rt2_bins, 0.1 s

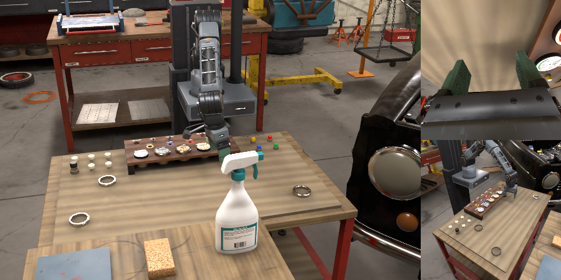R 578 -69 109, -2 17 -99, -99 -13 -1, 76. Base. Camera 1904 -407 845, -87 20 -45, 23 97 0

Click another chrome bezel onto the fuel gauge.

0 142 145 128 134 129 102 48 128 128 128
